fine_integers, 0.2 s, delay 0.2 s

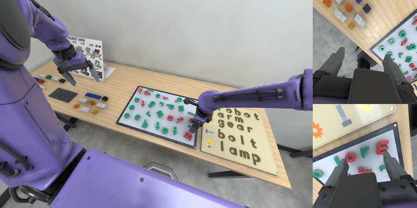R 422 -103 75, 0 0 -100, -98 22 0, 86. L 380 460 269, 0 0 -100, 56 -83 0, 94. Base. Camera 120 22 603, 56 18 -81, 31 -95 0
42190,-10290,7487,19657,-24483,20,8596,38020,45996,26894,-29983,-9227,-37,9400,0,0,0

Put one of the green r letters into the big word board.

42128,-10243,4121,19705,-24528,52,3521,38030,46004,26876,-29984,-9228,-33,9400,-3,0,1
